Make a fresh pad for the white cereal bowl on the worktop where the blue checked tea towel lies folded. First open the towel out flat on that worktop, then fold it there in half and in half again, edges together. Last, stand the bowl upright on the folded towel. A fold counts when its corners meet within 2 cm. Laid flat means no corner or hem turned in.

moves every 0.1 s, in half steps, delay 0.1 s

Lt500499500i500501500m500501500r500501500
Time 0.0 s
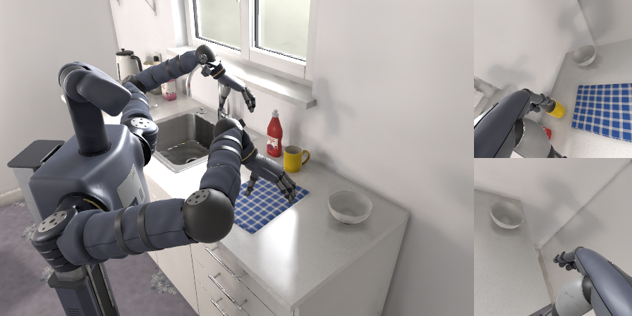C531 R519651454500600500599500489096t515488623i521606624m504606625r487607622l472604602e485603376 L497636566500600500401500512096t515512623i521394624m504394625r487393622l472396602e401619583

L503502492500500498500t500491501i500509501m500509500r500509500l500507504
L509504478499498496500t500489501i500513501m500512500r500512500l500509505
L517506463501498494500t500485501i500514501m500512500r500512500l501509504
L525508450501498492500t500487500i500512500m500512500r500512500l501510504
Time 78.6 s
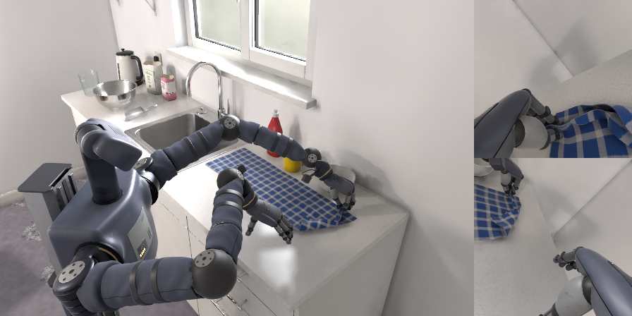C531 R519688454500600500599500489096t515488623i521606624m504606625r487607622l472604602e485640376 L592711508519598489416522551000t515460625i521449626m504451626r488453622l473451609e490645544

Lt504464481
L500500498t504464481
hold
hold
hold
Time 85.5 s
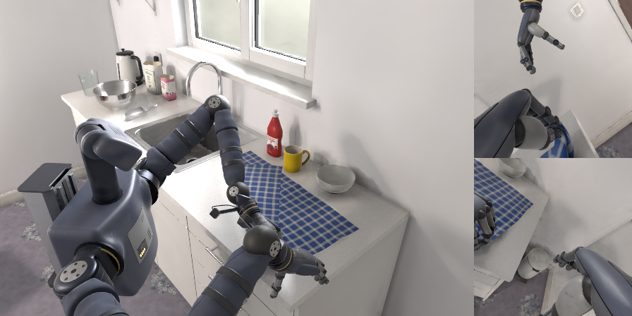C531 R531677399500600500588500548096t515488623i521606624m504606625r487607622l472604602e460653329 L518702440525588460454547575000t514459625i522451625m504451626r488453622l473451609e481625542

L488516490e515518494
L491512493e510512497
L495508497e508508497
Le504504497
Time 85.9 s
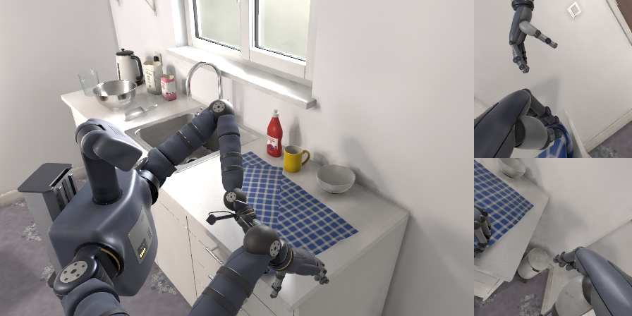C531 R531677399500600500588500548096t515488623i521606624m504606625r487607622l472604602e460653329 L516706438525588460454547575000t514459625i522451625m504451626r488453622l473451609e484629541

L500502500
hold
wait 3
Lt505469484i497516492m500507495r499498500l499498500
Lt502489494i499498500m500495499r499493500l498489501
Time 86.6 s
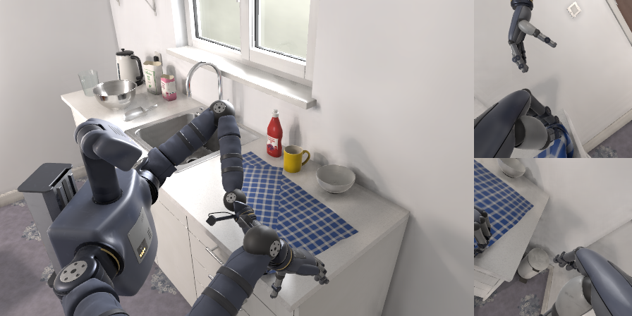C531 R531677399500600500588500548096t515488623i521606624m504606625r487607622l472604602e460653329 L516706438525588460454547575000t514459625i522451625m504451626r488453622l473451609e485629541

Lt501513499i500485501m500484500r499477500l498476501
Lt501522500i500478500m501480500r499476500l500476500
Lt501527501i499479499m501483500r501482500
Lt500515501i499487499m500488500r501492500l502493499
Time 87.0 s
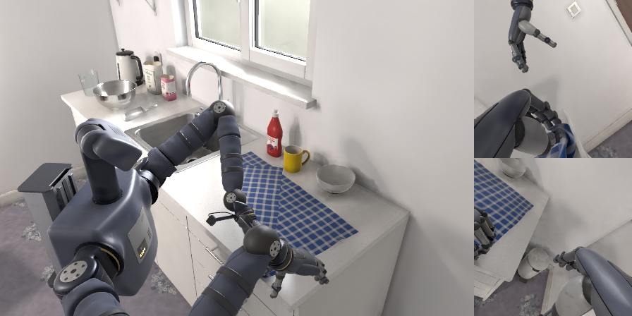C531 R531677399500600500588500548096t515488623i521606624m504606625r487607622l472604602e460653329 L516706438525588460454547575013t515466624i522438626m504437625r487434622l471431611e485629541

Lt500505500i499496499m500494500l501498499
Lt500499500
hold
hold
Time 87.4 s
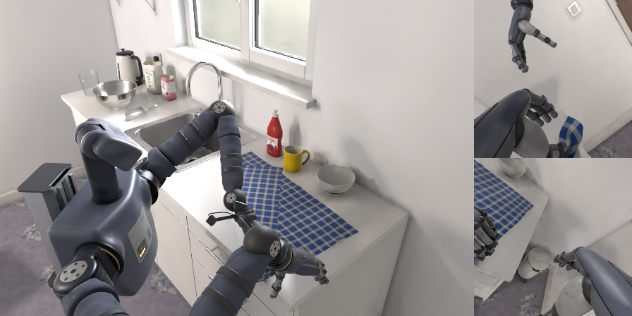C531 R531677399500600500588500548096t515488623i521606624m504606625r487607622l472604602e460653329 L516706438525588460454547575040t515481624i521426625m504426625r487426622l472424609e485629541

hold
hold
Lm500501500
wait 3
R500498500 L500498502
R500492500e498488500 L500492502
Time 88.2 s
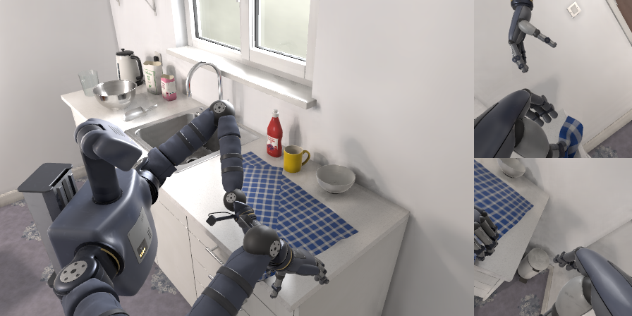C531 R531677399500600500588500548096t515488623i521606624m504606625r487607622l472604602e460653329 L516706438525588460454547575039t515480624i521426625m504427625r487426622l472424609e485629541

R500484500e498478500 L500484500e500484500
R498476500e500474500 L500476500e502476498
R498468500e500470500 L500468500e502468498
R500462500e500462500 L500462500e502462500
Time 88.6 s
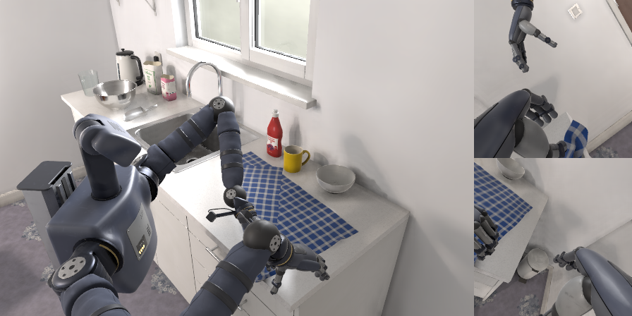C531 R531673399500600500588500548096t515488623i521606624m504606625r487607622l472604602e460649329 L516702439525588460454547575039t515480624i521426625m504427625r487426622l472424609e484626541

R500454500e500456502 L500456500e500456500
R500448500e500454502 L500448500e496452501
R500448500e500454502 L498448500e494450501
R498456500e500456502 L498454500e498456500
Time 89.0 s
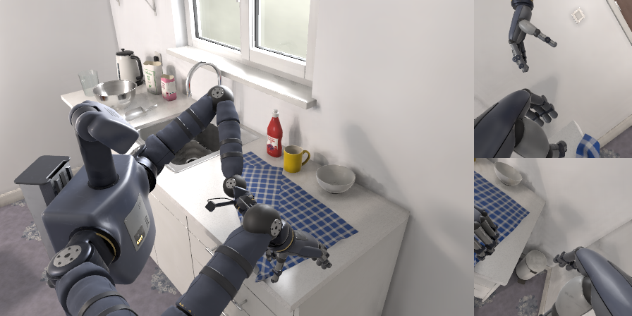C531 R531662399500600500588500548096t515488623i521606624m504606625r487607622l472604602e460639329 L516691438525588460454548575039t515480624i521426625m504427625r487426622l472424609e484616541

R498458500e500458502 L500458500e500458500
R500458500e500458502 L500458500e500458498
R500460502e500460500 L500462500e502460498
R500460502e500460500 L500460500e502460500
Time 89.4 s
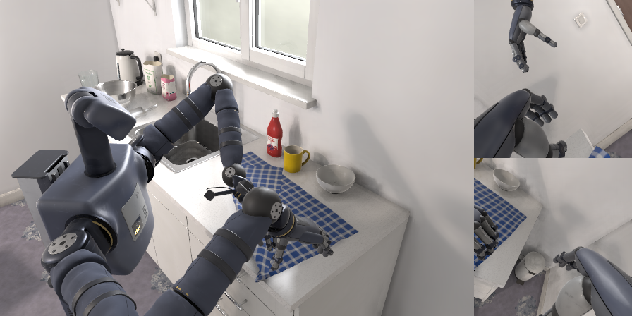C531 R531652399500600500588500548096t515488623i521606624m504606625r487607622l472604602e460630329 L516682439525588460454547575039t515480624i521426625m504427625r487426622l472424609e483606541

R500458500e500458500 L500458500e500458500
R500460500e500460500 L500458500e500460500
R500458500e500460500 L498458500e500460500
R500460500e500458500 L500460500e500460500
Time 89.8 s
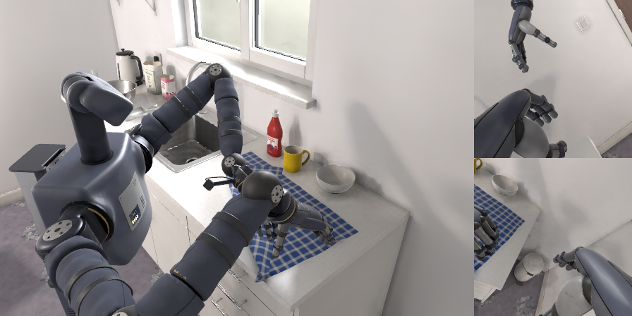C531 R531643399500600500588500548096t515488623i521606624m504606625r487607622l472604602e460621329 L516673438525588460454547575039t515480624i521426625m504427625r487426622l472424609e484597541

R500462500e500460500 L500462500e502462500
R500460500e500460500 L500460500e500460500
R500458500e500460500 L500458500e500460500
R498458500e500458500 L500458500e500458500
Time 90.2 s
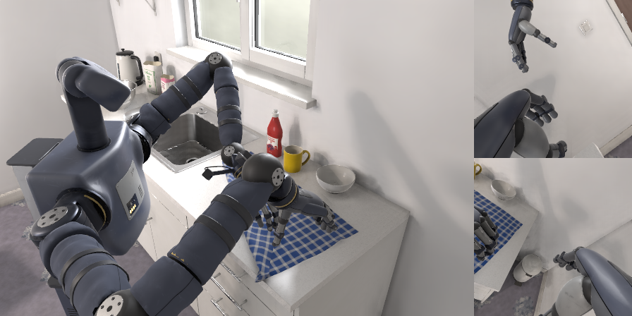C531 R531634399500600500588500548096t515488623i521606624m504606625r487607622l472604602e460612329 L516664438525588460454547575039t515480624i521426625m504427625r487426622l472424609e484588541

R498458500e500458500 L498458500e500458500
R500458500e500458500 L498458500e500458500
R500458500e500458500 L500458500e500458500
R500458500e500458500 L500458500e500458500
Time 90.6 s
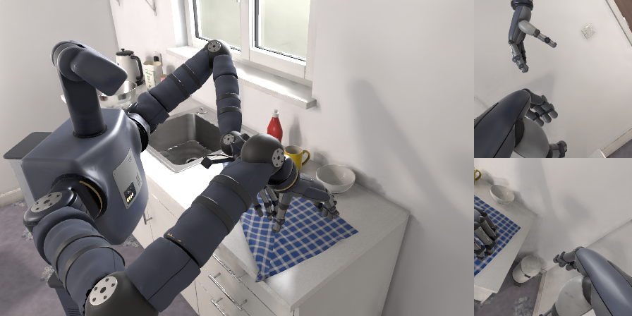C531 R531625399500600500588500548096t515488623i521606624m504606625r487607622l472604602e460602329 L516654438525588460454547575039t515480624i521426625m504427625r487426622l472424609e484579541

R500460500e500460500 L500460500e502460500
R500456500e500458500 L500456500e500458500
R498456500e500456500 L500456500e500458500
R498458500e500456500 L500458500e500458500
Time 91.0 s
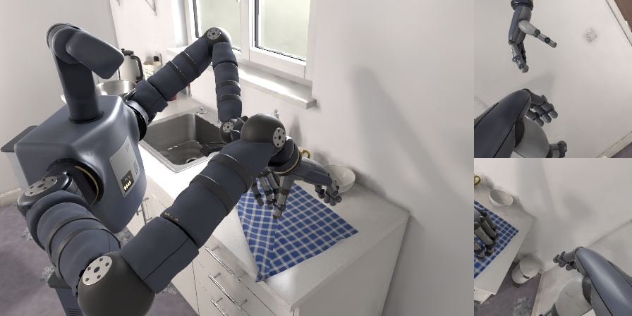C531 R531615399500600500588500548096t515488623i521606624m504606625r487607622l472604602e460593329 L516645438525588460454547575039t515480624i521426625m504427625r487426622l472424609e484569541

R500460500e500460500 L500460500e500460500
R500462500e500462500 L500462500e500460500
R500464500e500462500 L500464500e502462500
R500468500e500462498 L500468500e504466499
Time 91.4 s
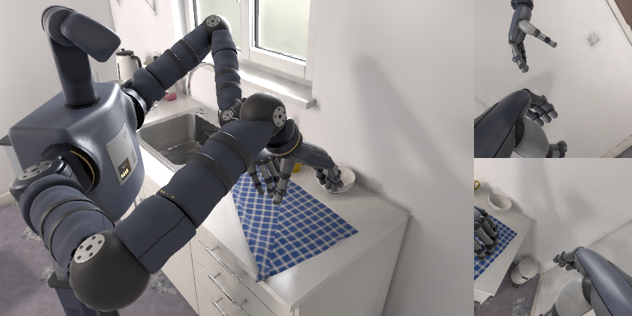C531 R531607399500600500588500548096t515488623i521606624m504606625r487607622l472604602e460584329 L516636438525588460454547575039t515480624i521426625m504427625r487426622l472424609e484560541

R500476500e500468498 L500476500e506474499
R500484500e500480500 L500484500e504482499
R500492500 L500492500e500492500
R500496500 Le498498500
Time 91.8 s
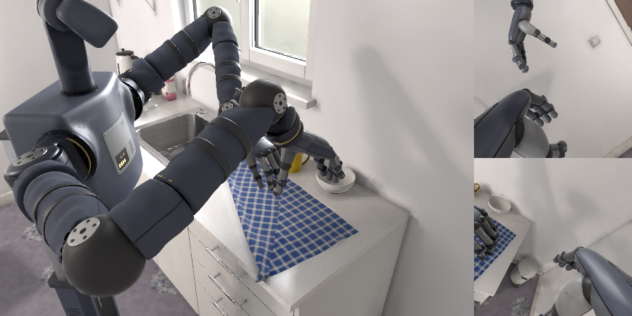C531 R531602399500600500588500548096t515488623i521606624m504606625r487607622l472604602e460577329 L516631438525588460454547575039t515480624i521426625m504427625r487426622l472424609e485554541

hold
hold
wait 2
L505498505502498498500
L515498518504494497500
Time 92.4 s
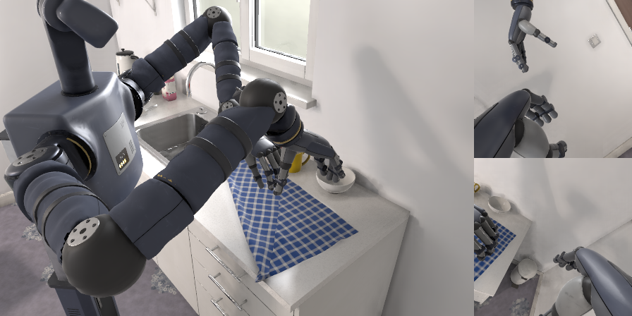C531 R531602399500600500588500548096t515488623i521606624m504606625r487607622l472604602e460577329 L516631438525588460454547575039t515480624i521426625m504427625r487426622l472424609e484554541

L527498532504488497500
L541496549505482495500
L552496567507478495500
L559492586509474493500
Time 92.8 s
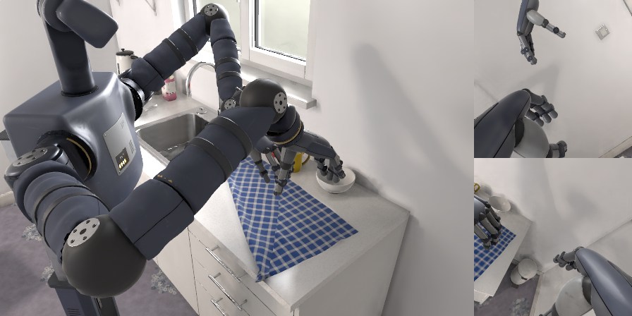C531 R531602399500600500588500548096t515488623i521606624m504606625r487607622l472604602e460577329 L522631445531589465449546572039t515480624i521426625m504427625r487426622l472424609e482552543

L564488604511468492500
L568484619511464492500
L566480636509460493500
L561478653509456493500e441476537
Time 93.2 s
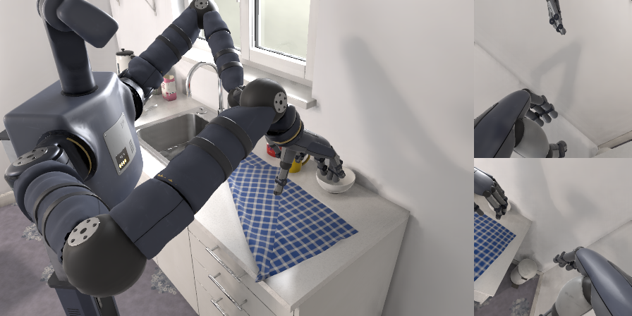C531 R531602399500600500588500548096t515488623i521606624m504606625r487607622l472604602e460577329 L537629469542589480435545562039t515480624i521426625m504427625r487426622l472424609e473548551

L551476668509452493500
L538478678507448495500
L521484685504448497500
L503490688502448500500
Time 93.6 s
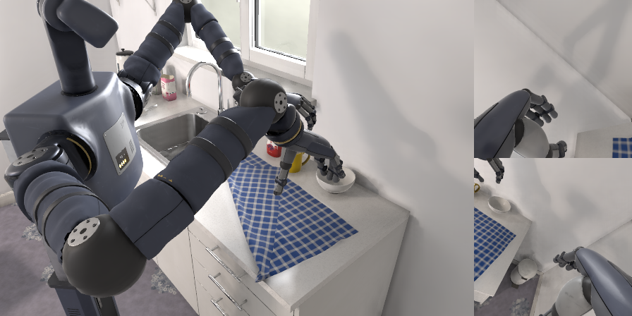C531 R531602399500600500588500548096t515488623i521606624m504606625r487607622l472604602e460577329 L548624506549587501419546538039t515480624i521426625m504427625r487426622l472424609e459545560

L488500684500446502500
L473514676497448505500e433518540
L459528662493450507500e434532544
L448542645490454512500e441536539
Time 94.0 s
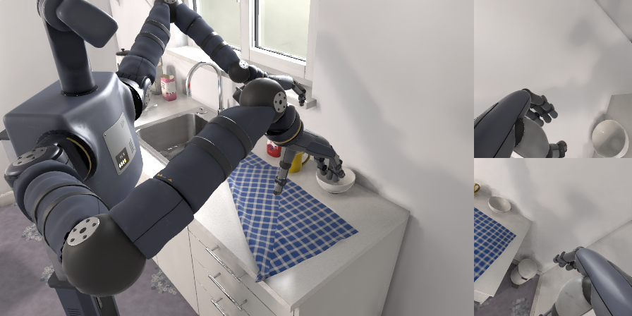C531 R531602399500600500588500548096t515488623i521606624m504606625r487607622l472604602e460577329 L545624547545588518411545503039t515480624i521426625m504427625r487426622l472424609e443548570

L442554628488456514500e448538534
L437566606488460514500e456544529
L435574584486466516500e461548526
L441578563484470516500e469548525
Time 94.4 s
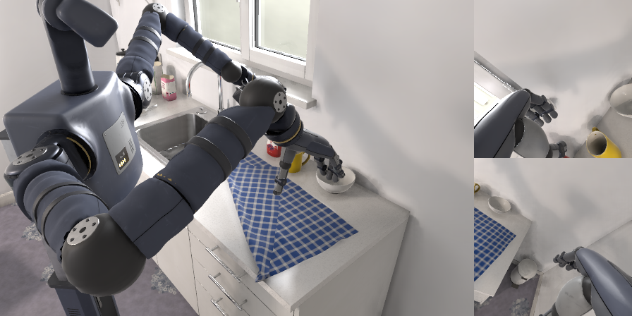C531 R531602399500600500588500548096t515488623i521606624m504606625r487607622l472604602e460577329 L532636575530593521411535470039t515480624i521426625m504427625r487426622l472424609e430557578

L444578547484474516500e477548522
L450576534484478516500e482548517
L457570522486482516500e488544514
L464562513488486514500e492540511
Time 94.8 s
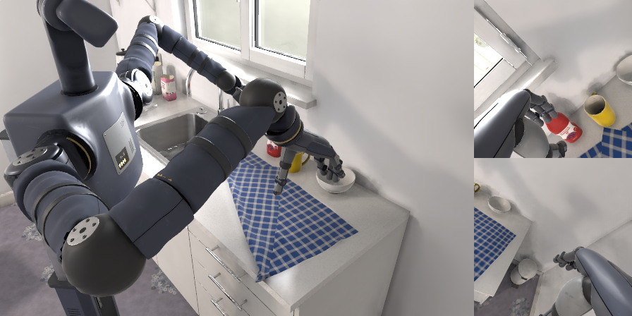C531 R531602399500600500588500548096t515488623i521606624m504606625r487607622l472604602e460577329 L519654586515598513416519449039t515480624i521426625m504427625r487426622l472424609e424568583

L471554506488488514500e495536509
L476546503490490512500e497530507
L482538501491492509500e499524506
L486530498493496507500e501520504
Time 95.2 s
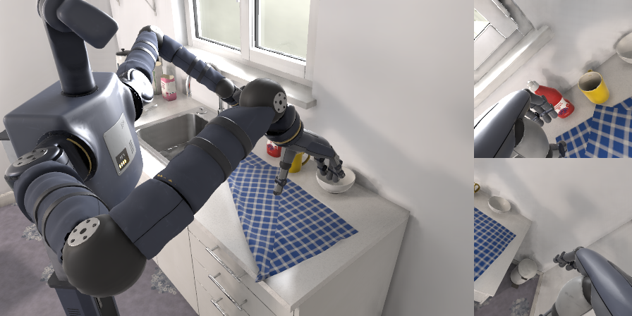C531 R531602399500600500588500548096t515488623i521606624m504606625r487607622l472604602e460577329 L512666587504600504420506440039t515480624i521426625m504427625r487426622l472424609e423576585

L490520499497498505500e500514502
L494512499498498502500
L498504498498498502500
hold
